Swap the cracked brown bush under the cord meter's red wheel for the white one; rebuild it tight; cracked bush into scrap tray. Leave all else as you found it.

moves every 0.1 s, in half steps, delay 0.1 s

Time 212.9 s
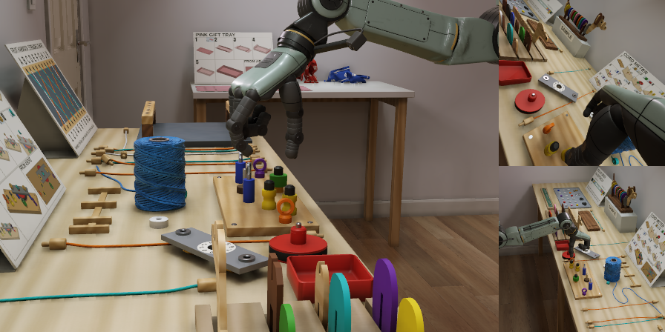C512 R503551506499600500417499444044t520509649i521591634m507553590r487548580e610506541

R484500561500484500500t502511482i501497498
R484500561500484500500t502510484
R486500562502484499500t500504497i500498500
R486500562502484499500t500504502i501493498m500500498r500500498
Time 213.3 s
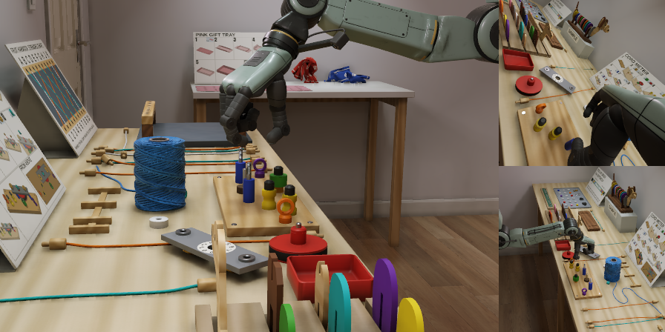C512 R499551520499600500425499434028t522523630i522587631m507553590r487548580e605505544

R484502563500484500500t500500498i500499500m501500500r500501500
R484504561500484500500t501502496i500501500r500500501
R488510553499486498500t501502496m500500501r500500501
R491518542502490499500t500502500i501497499m500500499r500500499
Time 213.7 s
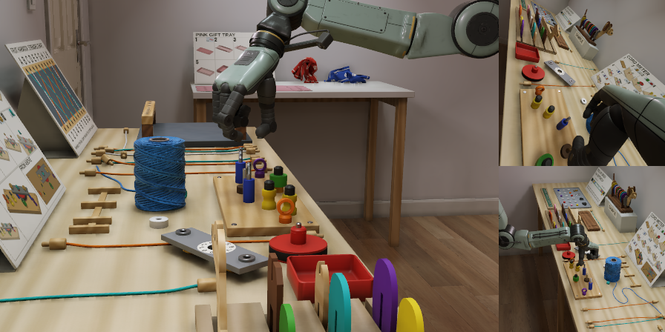C512 R496552533499600500434499425025t522525629i522585630m508553589r487548580e598503548

R497526526502494499500t500501499i500501500m499500500r499500500
R499528513r500500501
R500526506500498500500i499502501m500500501r500500501
R501522502
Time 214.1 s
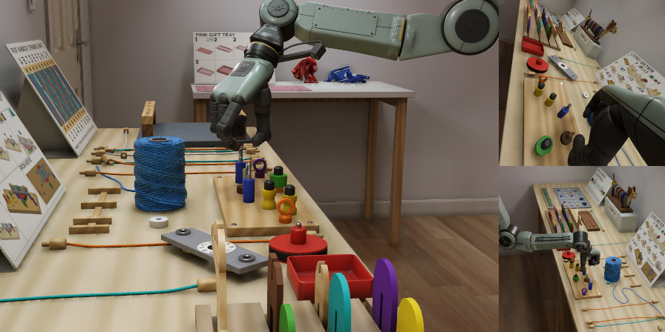C512 R495557538500600500437500422024t522526628i523586630m507553589r486548580e595502550

R500512500
Rt500500501
hold
hold
R500506500
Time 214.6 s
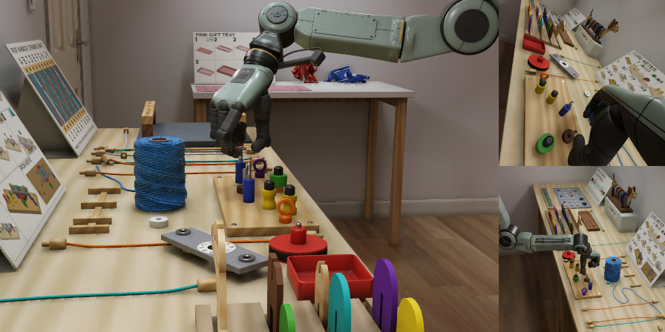C512 R495560539499600500437499422024t522526629i522586631m508553590r487548580e595501550

R498510501
R496514501
R497516503
R499520502
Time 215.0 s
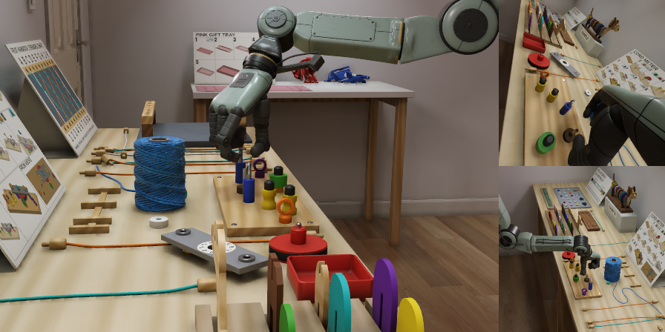C512 R495562539500600500437500422024t522526629i522586631m508553590r487548580e594501551

R500522500
R500526500
R498530501
R501528502
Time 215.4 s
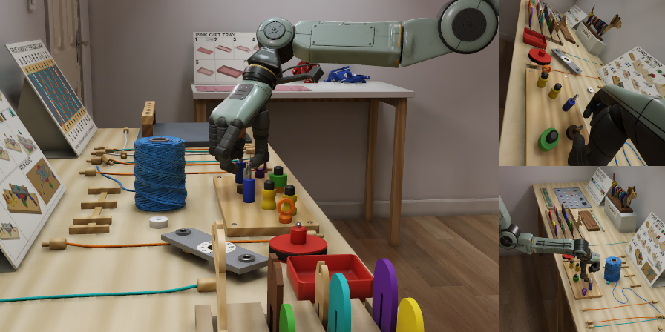C512 R495568539500600500437500422024t522526629i522586631m508553590r487548580e594501551

R500524500
R500520500
R500516500
R500514500
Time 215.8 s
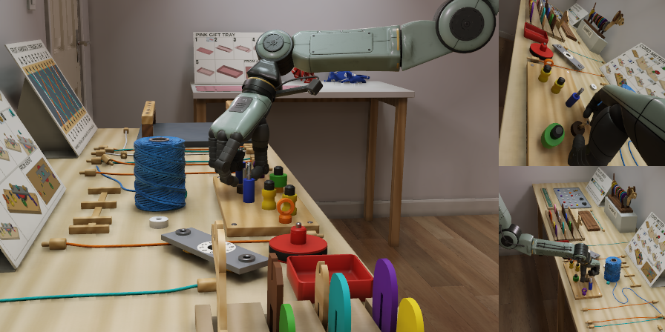C512 R494573539500600500437500422024t522526629i522586631m508553590r487548580e593501551

R500510500
R500508500
R500508500
R500508500
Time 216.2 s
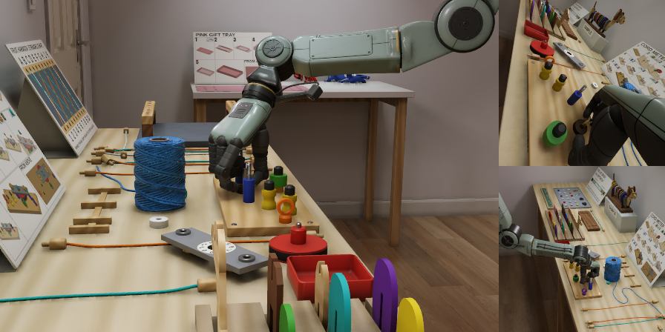C512 R494575539500600500437499422024t522526629i522586631m508553590r487548580e592500551

R500506500
R500506500
R500508500
hold
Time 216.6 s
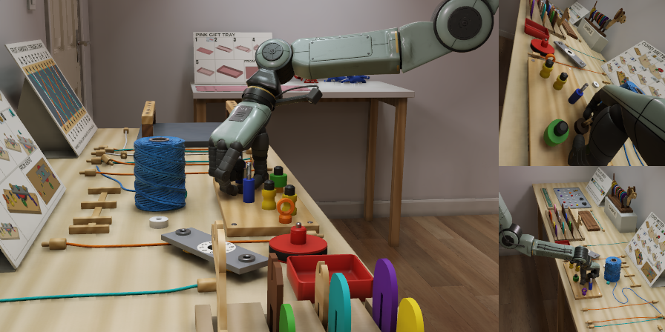C512 R494577539499600500437499422024t522526629i522586630m508553590r487548580e592500551

Ri500501500
hold
hold
R502504501i500501501
R504504501
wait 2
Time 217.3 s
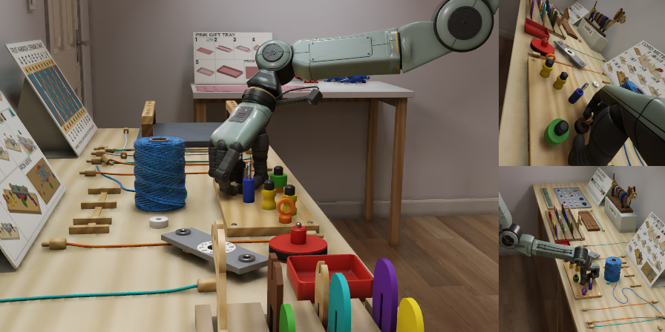C512 R494577539499600500437499422024t522527629i522586630m508553590r487548580e592500551

Rt500502500i500499501
Rt500505500i500496501
hold
Ri500495500
Ri500495500
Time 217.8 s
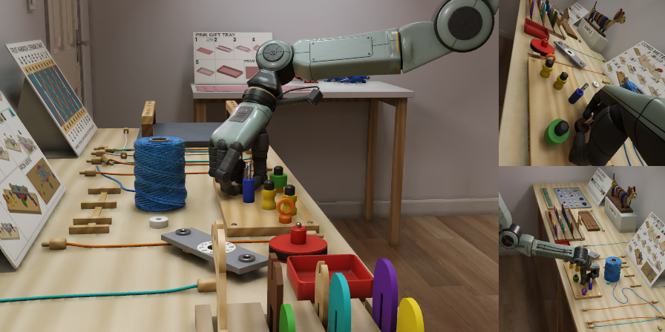C512 R494577539499600499437499422019t522530629i523584630m508553590r487548580e592500551

Ri500495500
Rt500502500i500496501
Rt500503500i500496501
Rt500499499i500499500
R502502501t500501499i500498499m500500497r500500497
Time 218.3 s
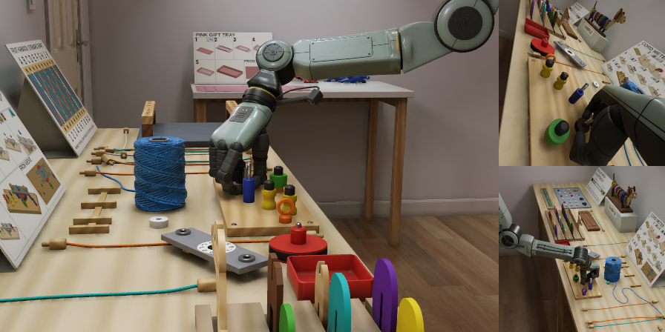C512 R494577539499600499437499422014t522532629i523579630m508553590r487548580e592500551

Rm500499496r500500496
R502500499t501504499i501497499
R502498499i501496499m500500496r500500496
R502494499m500500496
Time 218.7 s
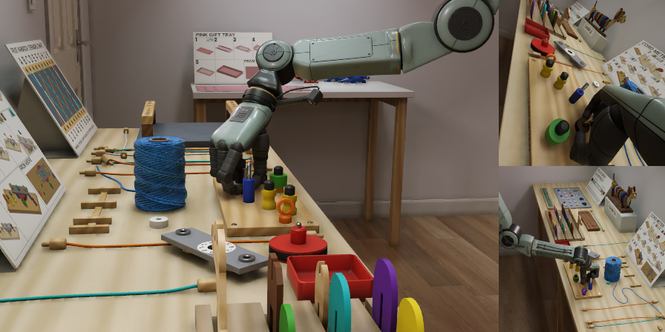C512 R495577539499600500437499422013t522533628i523579630m508552586r487549577e592500551

R500490500m500500496r500500497
R500488500m500500496r500501497
R502484499m500500496r500501497
R502484501m500501497r500501497
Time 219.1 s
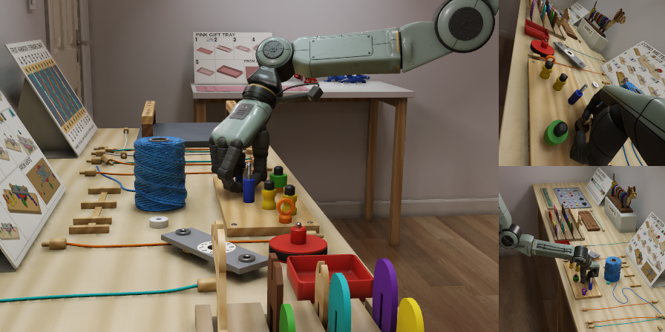C512 R495575539500600500437500422013t522533628i524578630m508552581r487549573e593501551

R500484500
R500482500m500501499r500501498
R500480500
R498480501
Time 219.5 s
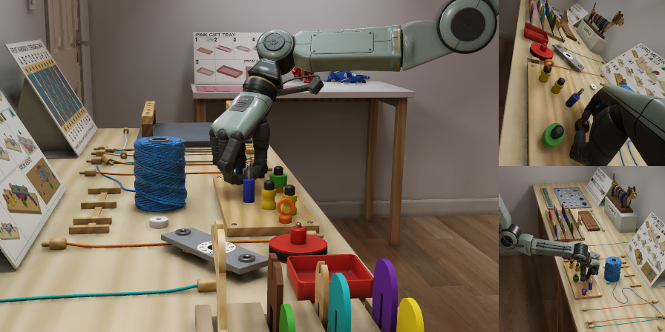C512 R495572539499600500437500422013t523534628i524578630m508553578r486550570e594501551

R500482500
R500482500
R500482500
R500482500
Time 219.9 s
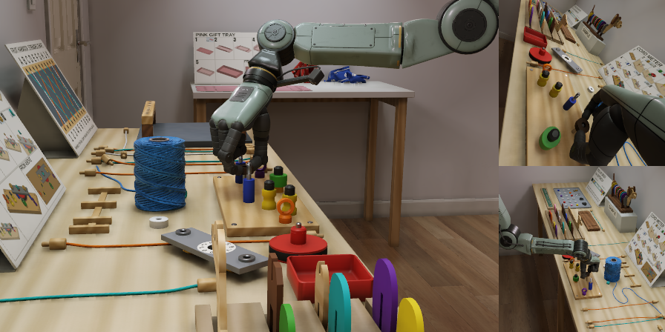C512 R495567539499600500437499422013t523534628i524578630m508553578r486551569e594501551

R500484500
R500488500
R500494500
hold
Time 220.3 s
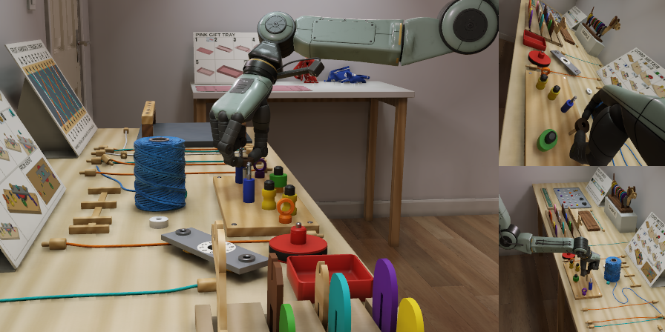C512 R495564539499600500437499422013t523534628i524578630m508553578r486551569e594501551

hold
R500490500
R500478500
R501472498
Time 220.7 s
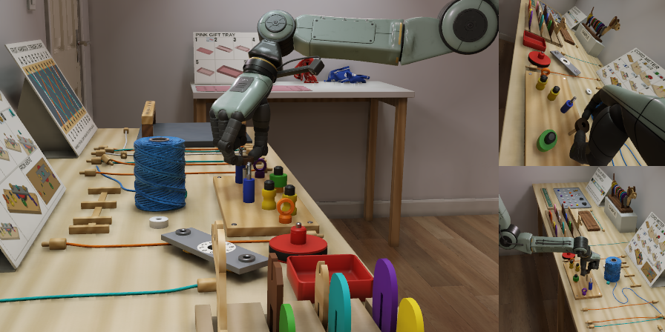C512 R495563539499600500437499422013t523534628i524578630m508553578r486551569e594501551

R501468496
R504470484
R507478471
R510488456
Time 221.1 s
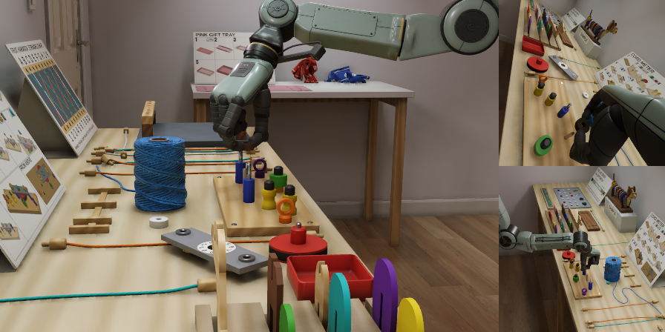C512 R495556538499600500437499422013t523534628i524578630m508553578r486551569e595502550

R511494443
R514496438
R515496436
R513496436
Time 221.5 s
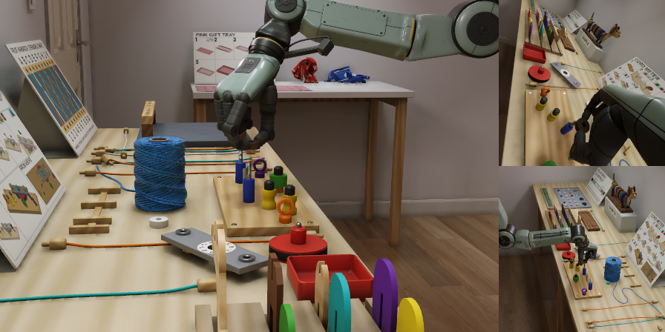C512 R498554526500600500437500422013t523534628i524578630m508553578r486551569e598503547

R511496437
R514498438
R516502437
R520502438
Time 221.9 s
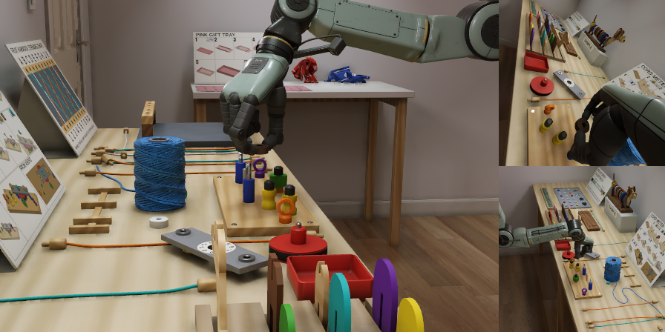C512 R500553513500600500437500422013t523534628i524578630m508553578r486551569e601504543

R520498438
R518498439
R518502439
R516504439
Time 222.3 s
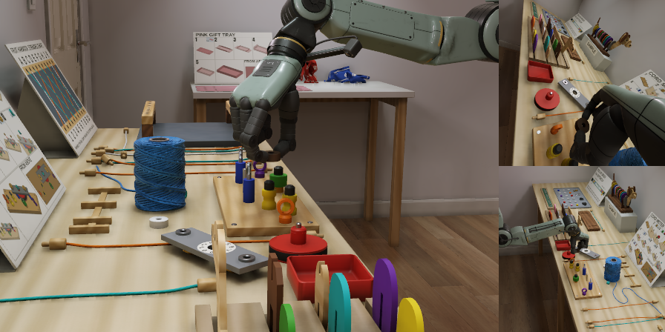C512 R505554498500600500437500422013t523534628i524578630m508553578r486551569e604504540

R516504437t499501500i500495498
R516502437
R516500437
R516502437
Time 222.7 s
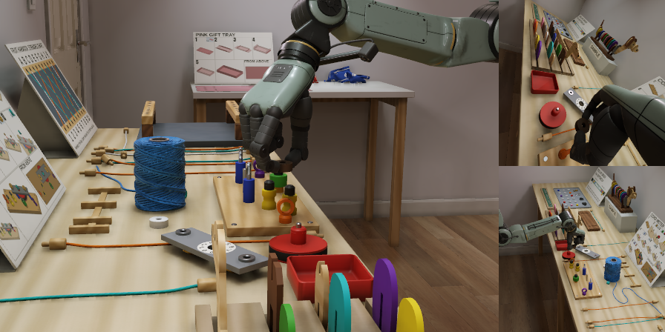C512 R509554484500600500437500422013t522533629i523578630m508553578r486551569e605504537

R518502437
R518502437
R516502437
R516502439
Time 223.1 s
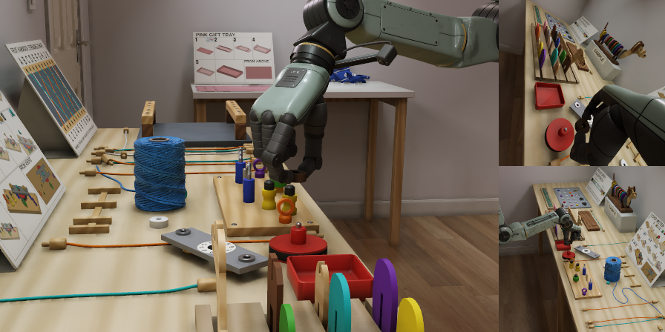C512 R512555471500600500437500422013t522533629i523578630m508553578r486551569e605504533

R516502439
R514500440
R514504440
R515512442
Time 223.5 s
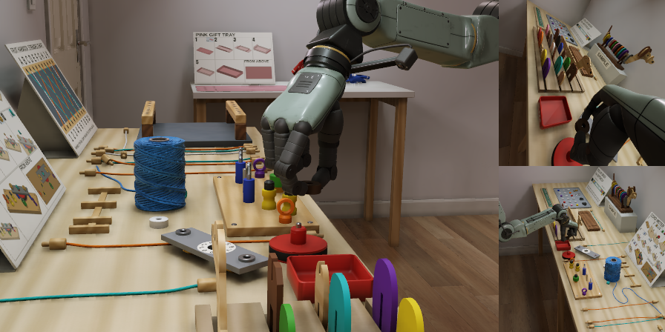C512 R516556456500600500437500422013t522533629i523578630m508553578r486551569e604503528

R514522446
R511532451
R509538456
R508542469
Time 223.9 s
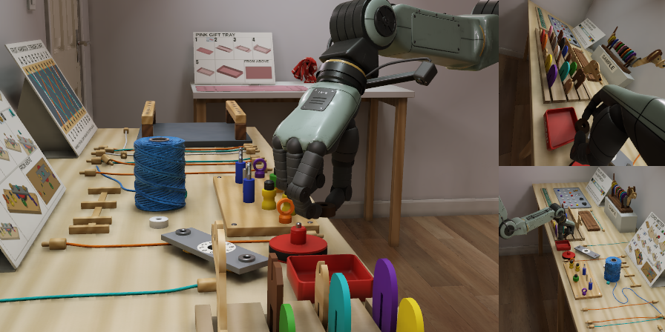C512 R519560443500600500437500422013t522533629i523578630m508553578r486551569e602501523

R505544482
R502540493
R501536498
R502530499t501502499
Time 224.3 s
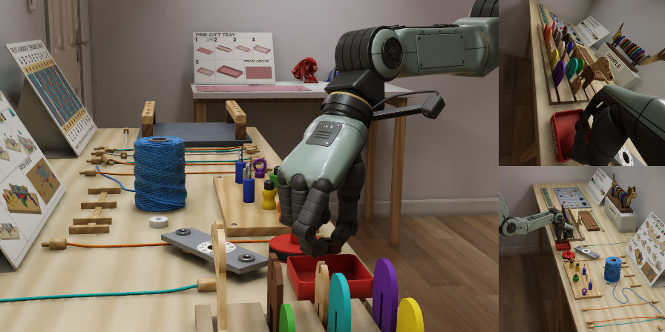C512 R520570438500600500437500422013t522533629i523577630m508553578r486551569e600500520

R502522501
R501512502
hold
hold
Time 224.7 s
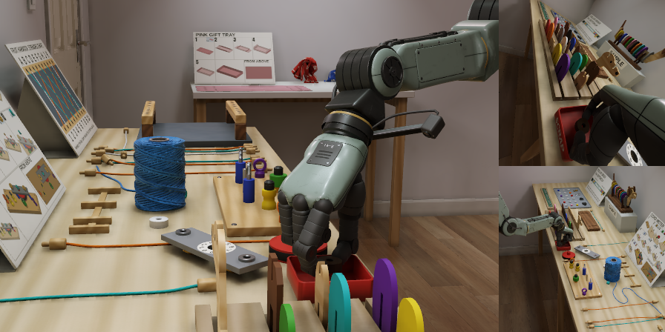C512 R520575438500600500437500422013t523533629i523577630m508553578r486551569e600500520

Ri500497499
Rt500501500i500499500
Rt500499500i500501500
hold
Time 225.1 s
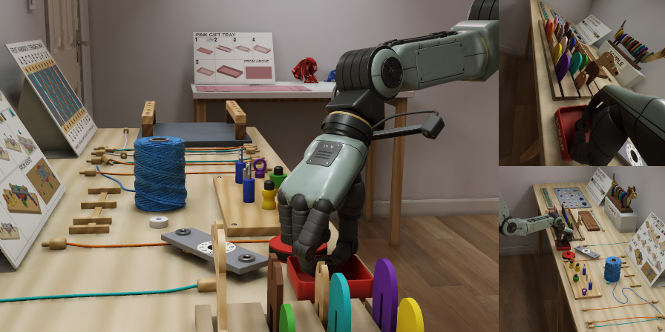C512 R520575438499600500437499422014t523533629i523578630m508553578r486551569e600500520

Rt500499500
Rt500498500i500501500
Rt500496500i500503500
Rt500492500i499508500m500499503r500499503
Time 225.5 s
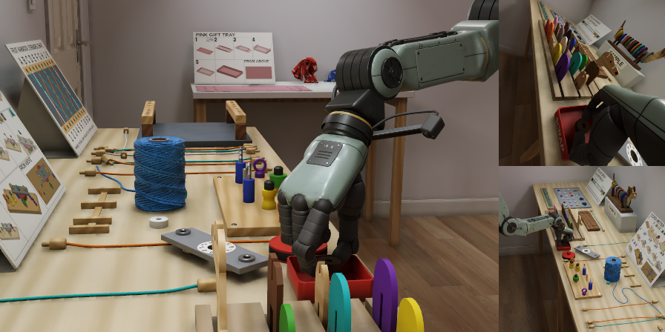C512 R520575439499600500437499422017t522531629i523579630m508553578r486551569e600500520

Rt500495500m500499507r500499506
Rt500498499m500500507r500499507
Rm500500507r500499507
Rm500500505r500499505
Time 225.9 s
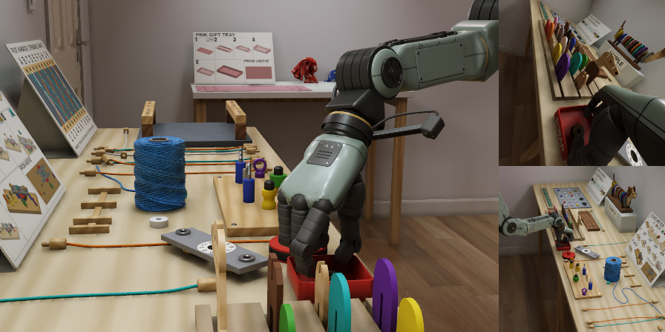C512 R520575438499600500437499422026t522525629i522587630m508553585r487549575e600500520

Rm500500504
hold
Rr500500501
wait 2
R500490500
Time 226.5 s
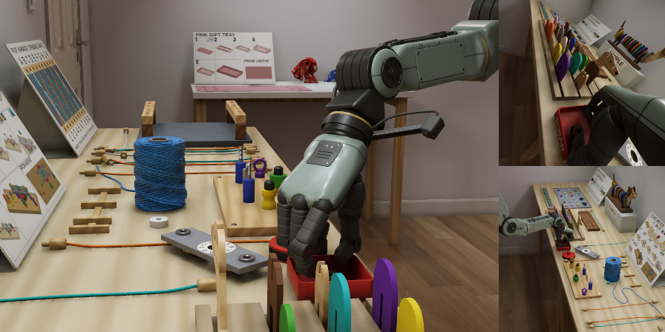C512 R520575438499600500437499422025t522526628i522587630m508553589r487548580e600500520

R500478500
R501468502
R501462504
R497458505
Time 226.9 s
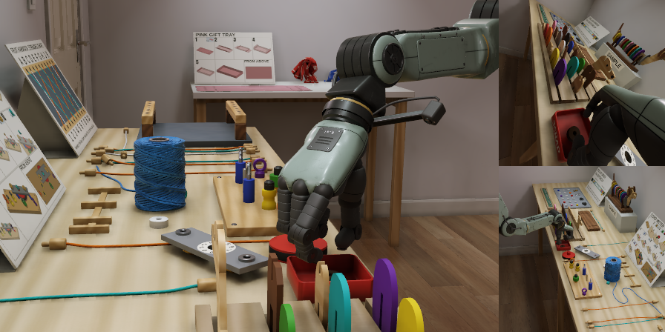C512 R520569439499600500437499422025t522526628i522587630m508553589r487548580e601501520

R490458509502504499500
R472468520502512499500
R457482533500518500500
R450490543500520500500
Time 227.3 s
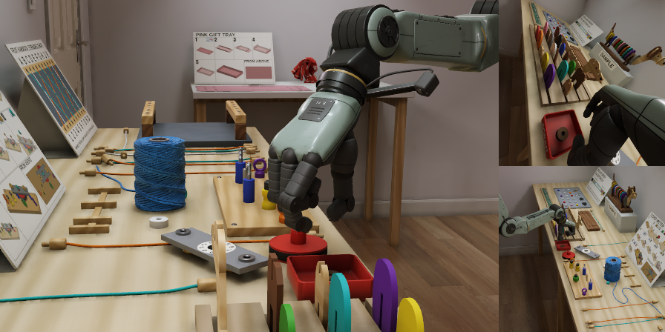C512 R516562442499600500433500426025t522526628i522587630m508553589r487548580e601501521

R446492546500522500500
R446492546500522500500
R448494544500522500500
R447492542500522500500
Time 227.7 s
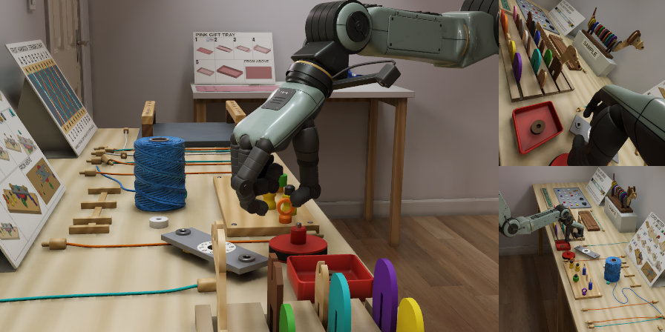C512 R504560452500600500421500438025t522526628i522587630m508553589r487548580e597500523

R447490542502522501500
R450494545502520501500
R453498546501520502500
R455500548501518502500
